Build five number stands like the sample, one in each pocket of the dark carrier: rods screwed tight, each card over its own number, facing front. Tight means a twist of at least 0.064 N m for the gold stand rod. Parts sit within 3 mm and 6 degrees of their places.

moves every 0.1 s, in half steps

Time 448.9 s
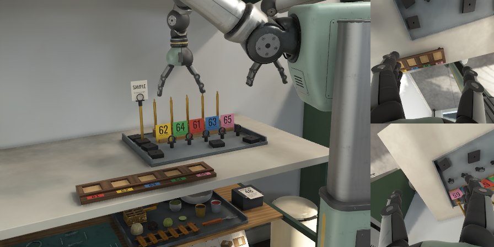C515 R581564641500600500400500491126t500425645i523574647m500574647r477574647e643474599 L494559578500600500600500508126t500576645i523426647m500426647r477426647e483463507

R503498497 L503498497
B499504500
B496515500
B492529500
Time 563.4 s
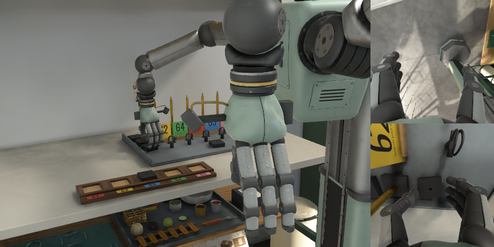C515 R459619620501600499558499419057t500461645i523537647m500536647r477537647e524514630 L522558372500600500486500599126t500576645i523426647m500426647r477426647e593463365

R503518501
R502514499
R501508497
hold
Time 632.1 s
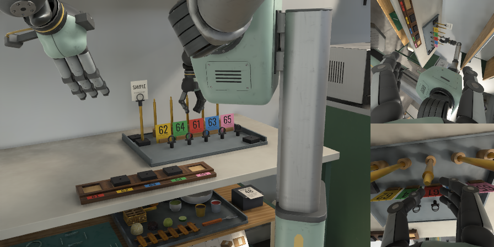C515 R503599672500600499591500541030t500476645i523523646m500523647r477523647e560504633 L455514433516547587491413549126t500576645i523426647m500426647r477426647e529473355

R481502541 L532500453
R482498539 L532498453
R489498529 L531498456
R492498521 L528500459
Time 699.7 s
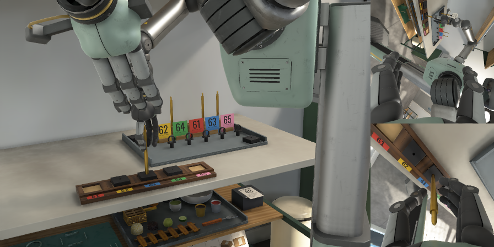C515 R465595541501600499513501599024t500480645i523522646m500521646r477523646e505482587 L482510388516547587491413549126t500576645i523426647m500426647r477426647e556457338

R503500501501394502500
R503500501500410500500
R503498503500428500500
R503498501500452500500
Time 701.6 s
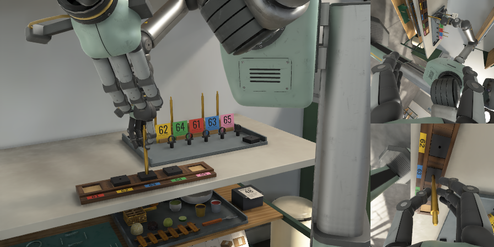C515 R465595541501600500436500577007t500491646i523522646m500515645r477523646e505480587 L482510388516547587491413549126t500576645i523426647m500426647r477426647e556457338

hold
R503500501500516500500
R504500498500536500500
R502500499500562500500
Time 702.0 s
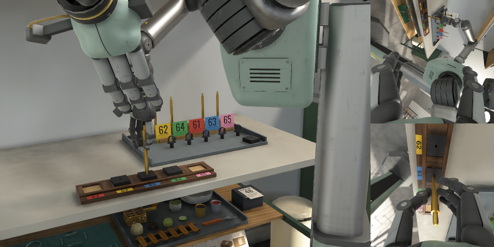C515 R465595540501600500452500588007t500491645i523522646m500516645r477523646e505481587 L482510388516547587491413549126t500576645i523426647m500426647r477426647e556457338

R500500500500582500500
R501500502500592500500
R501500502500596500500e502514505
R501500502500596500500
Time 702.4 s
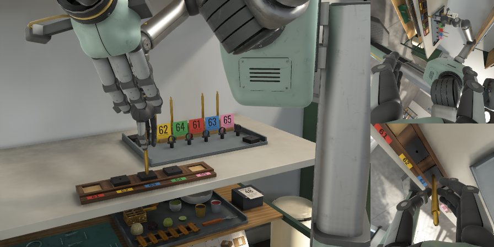C515 R464595541501600500519500598007t500491645i523522646m500516645r477523646e506485588 L482510388516547587491413549126t500576645i523426647m500426647r477426647e555456338

R501500502501596502500
R501500502500596500500
R501500502500596500500e502514504
R502500504500596500500
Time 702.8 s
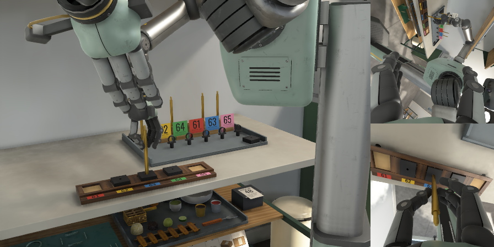C515 R464595541500600500579500561007t500492645i523522646m500516645r477523646e507488590 L482510388516547587491413549126t500576645i523426647m500426647r477426647e555456338

R502500504500592500500
R502500504500582500500
R503500501500570500500e500506500
R503500501500548500500
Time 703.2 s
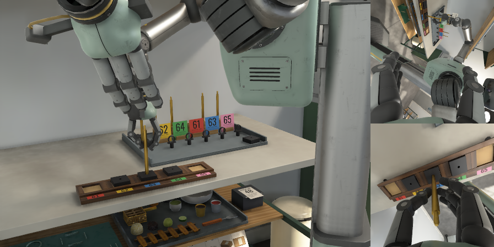C515 R464595541500600499600500509007t500492645i523522646m500516645r477523646e507491591 L482510388516547587491413549126t500576645i523426647m500426647r477426647e555456338

R503500501500530500500
R504502500500516500500
hold
hold
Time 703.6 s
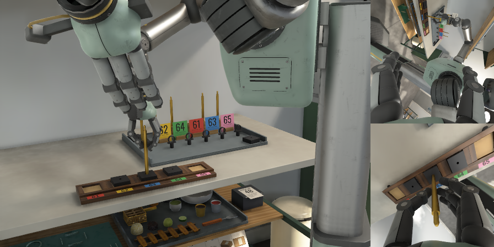C515 R464595541500600499600500499007t500491645i523522646m500516645r477523646e507491591 L482510388516547587491413549126t500576645i523426647m500426647r477426647e555456338

R503500501500514500500
R503500503500532500500
R503500503500556500500
R503500503500576500500
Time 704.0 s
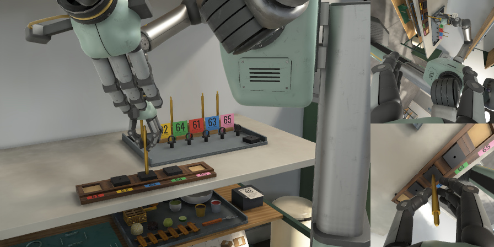C515 R464595542500600500595500468007t500492645i523522646m500516645r477523646e508492591 L482510388516547587491413549126t500576645i523426647m500426647r477426647e555456338

R503502503500582500500
R505502502500584500500e504510505
R505500502500584500500
R505500502500586500500
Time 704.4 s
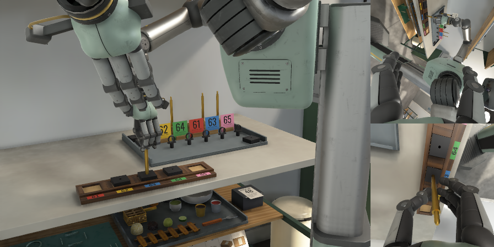C515 R464595542500600500557500418006t500492645i523522646m500516645r477523646e509495592 L482510388516547587491413549126t500576645i523426647m500426647r477426647e556457338

R505500502500586500500e503510503
R505500502500582500500e497488499
R505500502500576500500 Le497496497
R504500500500568500500e500496500 Le501504497
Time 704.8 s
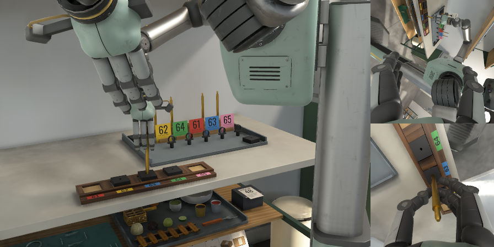C515 R465595542500600500501500400000t500496644i523522646m500512643r477523646e509495592 L482510388516547587491413549126t500576645i523426647m500426647r477426647e555456338

R504500500500548500500
R502496499500530500500t500493502
hold
R503500501498504501500t500494501
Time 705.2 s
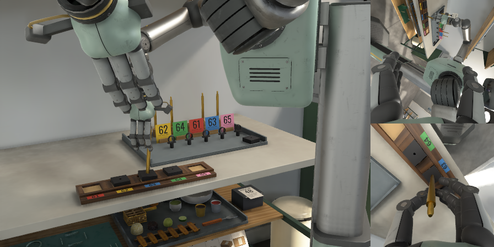C515 R465595542500600500482500402000t500491645i523522646m500507642r477523646e509495592 L482510388516547587491413549126t500576645i523426647m500426647r477426647e556457338

R503500501t500496501
hold
Rt500491500m500508502
Rt500494498m500506500
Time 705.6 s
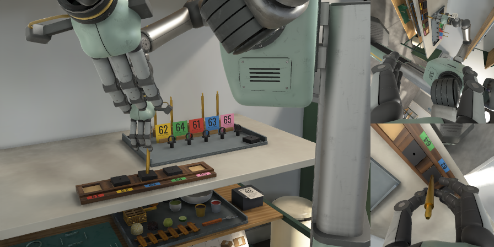C515 R465595542500600499482499402005t500486645i523522646m500509642r477523646e510495592 L482510388516547587491413549126t500576645i523426647m500426647r477426647e555457338

Rt500494497m500505499
Rt500494497m500505499
Rt500493500m500505499
Rt500496502m500507500
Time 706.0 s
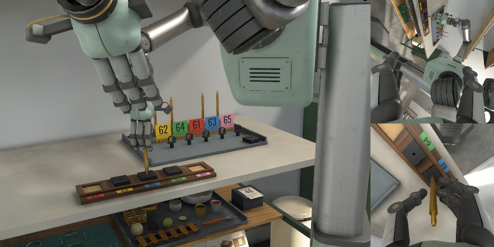C515 R465595542500600499482499402019t500479643i523522646m500516641r477523646e510495592 L482510388516547587491413549126t500576645i523426647m500426647r477426647e555457338

Rm500508501
Rm500508503
Rm500502502
Rm500499502
Rm500498502
hold
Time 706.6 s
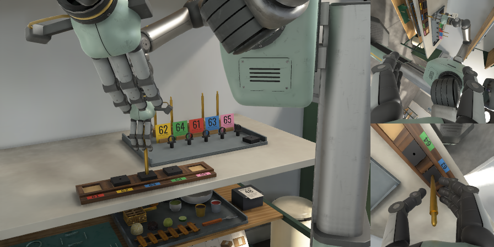C515 R465595542500600499482499402025t500478645i523522646m500521645r477523646e510495592 L482510388516547587491413549126t500576645i523426647m500426647r477426647e555457338

Rm500501502
hold
hold
R504500500503500501500
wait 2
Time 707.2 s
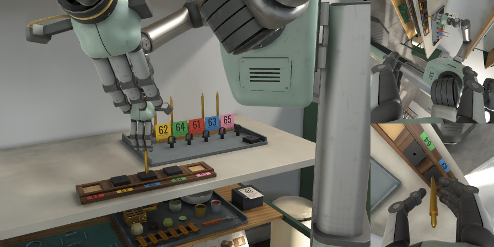C515 R465595542499600501482501402027t500478645i523522646m500523646r477523646e509495592 L482510388516547587491413549126t500576645i523426647m500426647r477426647e555457338

hold
Rt500509501m500493500
Rm500489497
Rt500509500m500489496
Rt500507499m500489496
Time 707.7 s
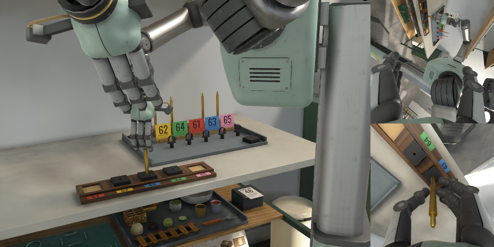C515 R465595542499600501482501402010t500486646i523522646m500514644r477523646e509495592 L482510388516547587491413549126t500576645i523426647m500426647r477426647e555457338

Rm500490496
Rt500506499m500490496
Rt500509498
Rt500512497
Rt500513496
Rt500514495
Rt500514494
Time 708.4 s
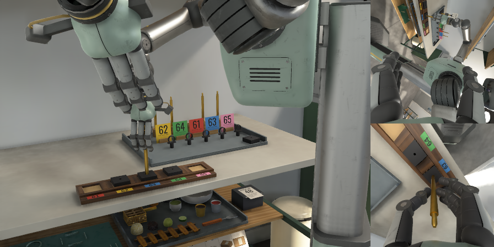C515 R465595542499600501482501402007t500490646i523522646m500515644r477523646e509495592 L482510388516547587491413549126t500576645i523426647m500426647r477426647e555457338

hold
R502498499500502500500
R503498501500508500500
R503498503500516500500
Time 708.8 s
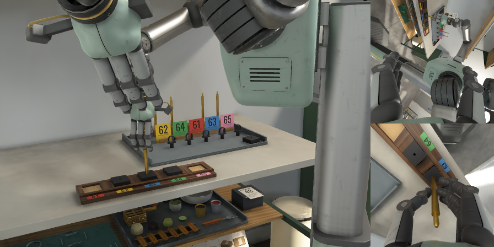C515 R465595542500600501479501402007t500491646i523522646m500516644r477523646e509495592 L482510388516547587491413549126t500576645i523426647m500426647r477426647e555457338

R504500505500524500500
R503500503500530500500
R503498501500532500500
R503498501500530500500e497490499
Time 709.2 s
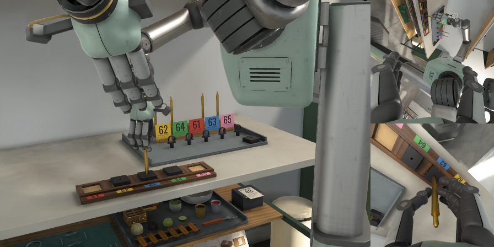C515 R465595542500600501460501408007t500492645i523522646m500516644r477523646e510496592 L482510388516547587491413549126t500576645i523426647m500426647r477426647e555457338

R503500501500524500500e495482498
R501500502500518500500 Le497502499
R501500502500512500500e497492499
hold
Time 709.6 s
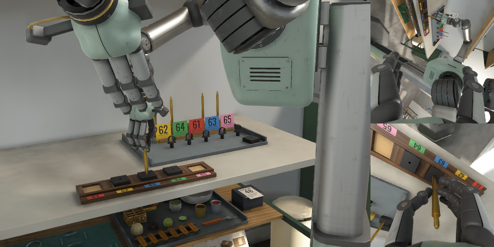C515 R465595542500600501447501415006t500492645i523522646m500516645r477523646e509494592 L482510388516547587491413549126t500576645i523426647m500426647r477426647e555456338

R503500501501502502500
hold
hold
Rt500491500m500506500
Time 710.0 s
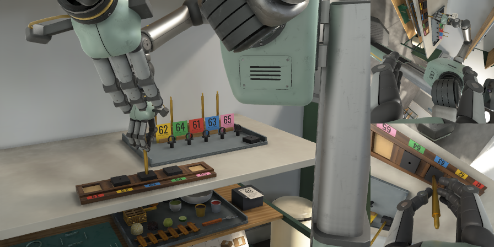C515 R465595542500600501446501416006t500493645i523522646m500517645r477523646e509493592 L482510388516547587491413549126t500576645i523426647m500426647r477426647e555456338

Rt500494498
Rt500494498m500505499
Rt500491499m500504500
Rt500493501m500501501
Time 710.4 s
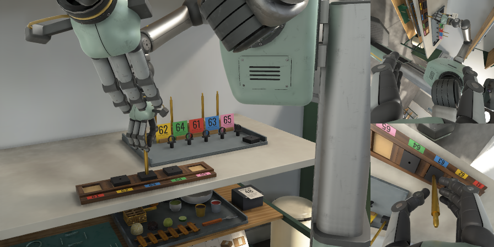C515 R465596542500600501446501416020t500484643i523522646m500522644r477523646e509493592 L482510388516547587491413549126t500576645i523426647m500426647r477426647e555456338

Rm500499502
hold
Rt500499501m500499501
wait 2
R499498503498502501500t500494500i500502500m500502500r500502500
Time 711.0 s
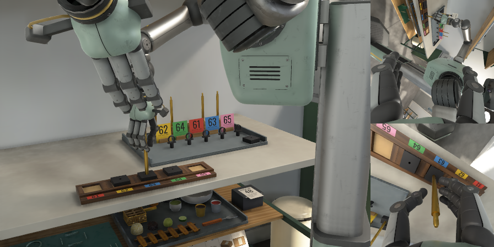C515 R465595542500600501446501416023t500481645i523522646m500522646r477523646e509493592 L482510388516547587491413549126t500576645i523426647m500426647r477426647e555456338

R495498504498504501500t500490500i500505500m500506500r500505500
R491500508500508500500t500488500i500508500m500509500r500508500
R484500514500514500500t500487500i500510500m500511500r500510500
R476500519500518500500t500487500i500512500m500512500r500511500
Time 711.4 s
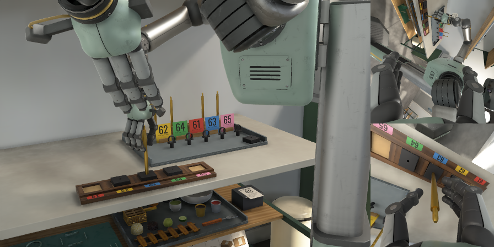C515 R463595544499600501441500419042t500470645i523530647m500530646r477530647e509494592 L482510388516547587491413549126t500576645i523426647m500426647r477426647e555456338

R473500523500522500500t500490500m500509500r500509500
R476500530498526501500i500506500
R482500539498530501500
R492502545500532500500
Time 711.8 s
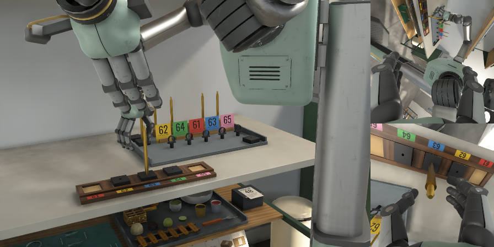C515 R457596550500600500427500432060t500461645i523538647m500538646r477538647e510495592 L482510388516547587491413549126t500576645i523426647m500426647r477426647e555456338

R499502548500534500500
R505502550500534500500
R512502552500532500500
R528502553500532500500e541500523
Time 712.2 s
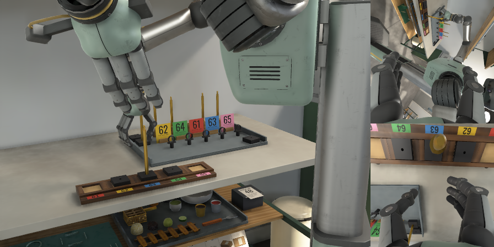C515 R457596561500600500412500452061t500460645i523539647m500538646r477538647e515496596 L482510388516547587491413549126t500576645i523426647m500426647r477426647e555456338

R545502557500532500500
R559500559501530502500
R568500560501528502500
R574504559500528500500
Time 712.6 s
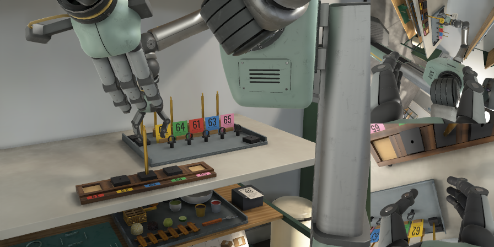C515 R469597573499600500404499473061t500460645i523539647m500538646r477538647e530496603 L482510388516547587491413549126t500576645i523426647m500426647r477426647e556457338

R573504557499528498500e579498524
R573504557499530498500
R571502558500530500500
R576500558500528500500
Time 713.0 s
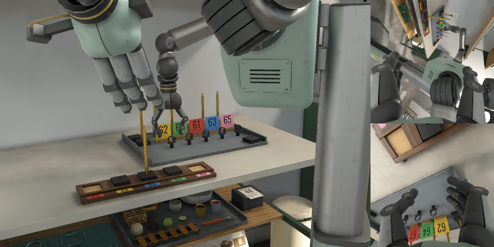C515 R484598586500600500400500496061t500460645i523539647m500538646r477538647e548497608 L482510388516547587491413549126t500576645i523426647m500426647r477426647e556457338

R576498558502528499500
R577500560502530499500
R577502556500528500500
R579504550500528500500
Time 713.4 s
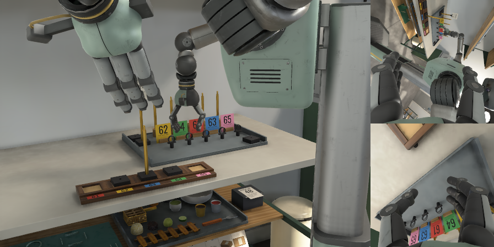C515 R501598599500600500401500517061t500460645i523539647m500538646r477538647e568499608 L482510388516547587491413549126t500576645i523426647m500426647r477426647e556457338

R578504549500528500500
R582506547500528500500
R585508548502528499500
R585510548502528499500
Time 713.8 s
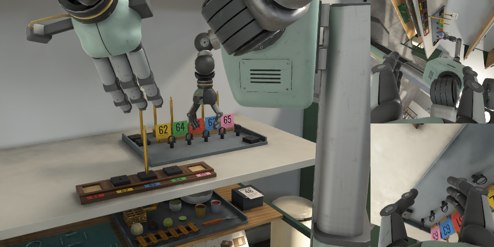C515 R518600609500600500407500537061t500460645i523539647m500538646r477538647e585500604 L482510388516547587491413549126t500576645i523426647m500426647r477426647e555457338

R586512547500528500500
R580510543500528500500
R578508542500528500500
R581508545502530499500e555508471
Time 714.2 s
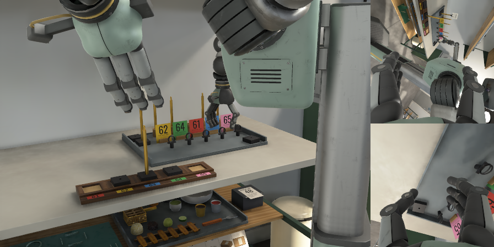C515 R536602619500600500417500556061t500460645i523539647m500538646r477538647e599500599 L482510388516547587491413549126t500576645i523426647m500426647r477426647e555457338

R581508545503528501500 Le498492501
R581508545501528502500e546506471
R577508547500528500500
R575510546500528500500
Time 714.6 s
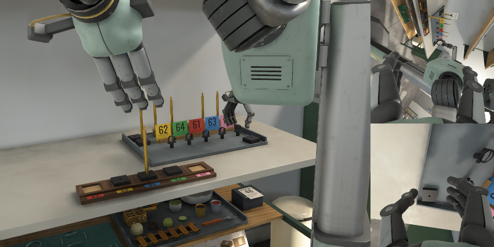C515 R553604629499600500431499572061t500460645i523539647m500538646r477538647e609502593 L482510388516547587491413549126t500576645i523426647m500426647r477426647e555456338

R571512543502526499500
R550522530502518499500
R530534518500510500500
R512538508e492512506
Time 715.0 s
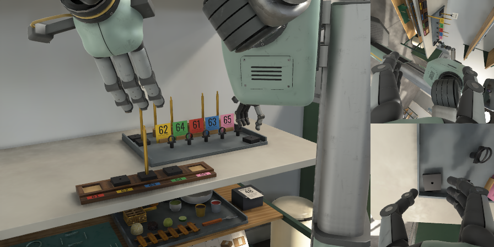C515 R565609636499600500442499582061t500460645i523539647m500538646r477538647e611502591 L482510388516547587491413549126t500576645i523426647m500426647r477426647e555456338

R501536502
R498524501
R498512501
R499504498
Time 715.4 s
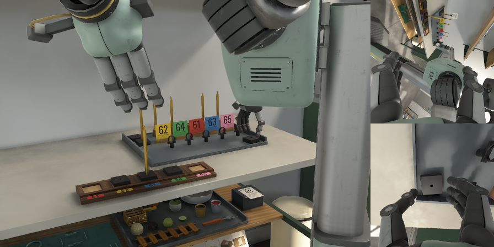C515 R565615637500600500442499582061t500460645i523539647m500538646r477538647e609503593 L482510388516547587491413549126t500576645i523426647m500426647r477426647e555457338

hold
R502500499
hold
hold
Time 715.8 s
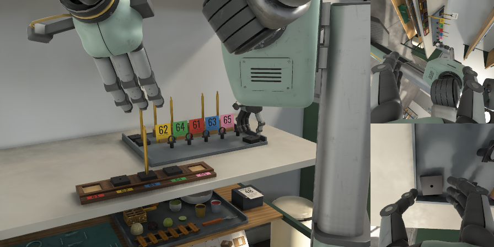C515 R565616637499600501442499582061t500460645i523539647m500538646r477538647e609503593 L482510388516547587491413549126t500576645i523426647m500426647r477426647e555457338

R499498498
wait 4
R499498498
R498498496
hold
hold
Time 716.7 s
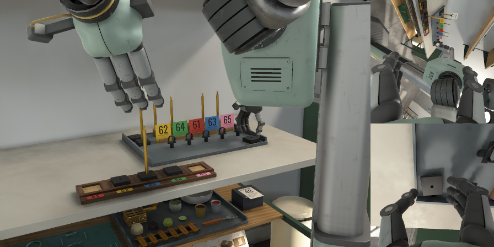C515 R565616637500600501442499582061t500460645i523539647m500538646r477538647e609503593 L482510388516547587491413549126t500576645i523426647m500426647r477426647e555457338

hold
R499502498
R500504500
R500506500
R500510500502500499500
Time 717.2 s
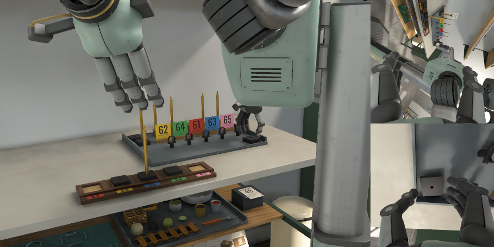C515 R565617637499600501442499582061t500460645i523539647m500538646r477538647e609503593 L482510388516547587491413549126t500576645i523426647m500426647r477426647e555457338

R500512500
R500514500
R499514503
R497514503
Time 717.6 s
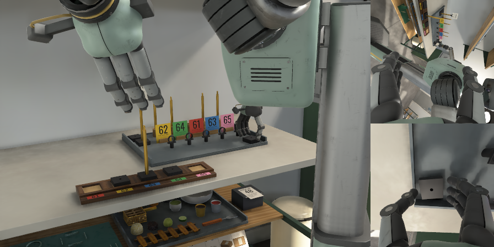C515 R565620637500600501442499582061t500460645i523539647m500538646r477538647e607504594 L482510388516547587491413549126t500576645i523426647m500426647r477426647e555457338

R496510506
R494508507
R493506510
R492506508
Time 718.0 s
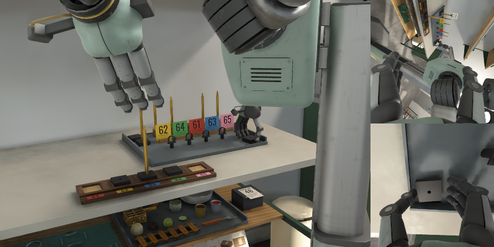C515 R564622639500600501442499582062t500459645i523539647m500538646r477538647e604504596 L482510388516547587491413549126t500576645i523426647m500426647r477426647e555457338

R495506504e489494505
R497504503
Re492490506
R499500498
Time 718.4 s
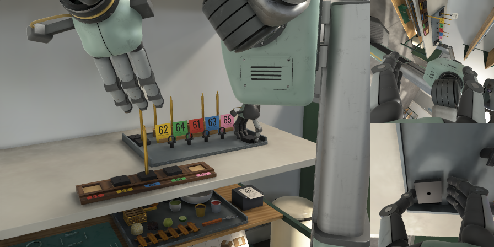C515 R563623640500600501442499582062t500459645i523539647m500538646r477538647e602503597 L482510388516547587491413549126t500576645i523426647m500426647r477426647e555456338

hold
hold
hold
Rt500502500i500498500m500498500r500498500
Rt500505500i500495500m500495500r500495500
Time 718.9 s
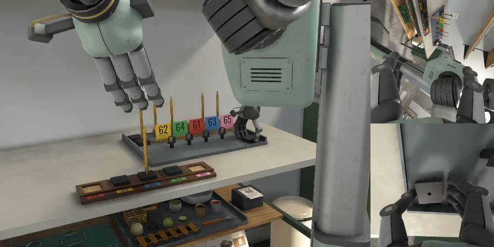C515 R563623639500600501442499582061t500459645i523538647m500538646r477538647e602502597 L482510388516547587491413549126t500576645i523426647m500426647r477426647e555457338

Rt500509500i500491500m500491500r500491500
Rt500500499i500489500m500489500r500489500
Rt500503499i500499500m500499500r500499500
Rt500513497i500497499m500497499r500497499
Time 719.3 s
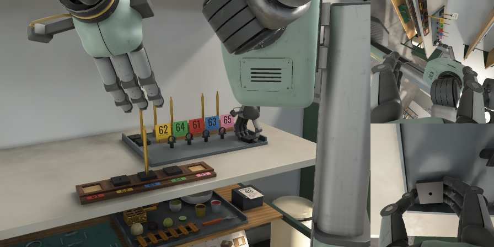C515 R563623640500600501442499582051t500462645i523531647m500531646r477531647e602502597 L482510388516547587491413549126t500576645i523426647m500426647r477426647e555457338

Rt500528493i500492498m500492498r500492498
Rt500533489i500485496m500485496r500485496
Ri500484496m500484496r500484496
Rt500533488i500480495m500480495r500479495
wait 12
R499496498
R499494498
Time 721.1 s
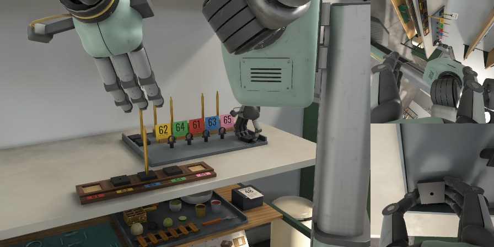C515 R563623639500600501442499582046t500467644i523531646m500531646r477530647e602502597 L482510388516547587491413549126t500576645i523426647m500426647r477426647e555457338

R499490498
R500486500
R500484500
R501482497
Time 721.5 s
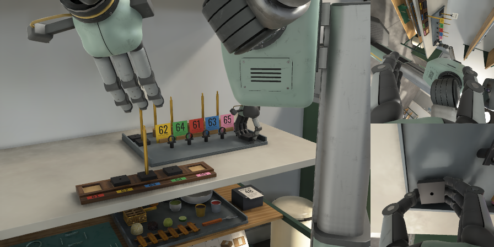C515 R563621640500600501442499582046t500467644i523531646m500531646r477530647e603502597 L482510388516547587491413549126t500576645i523426647m500426647r477426647e555457338

R501480497
R499480498
R499486498
R499490498
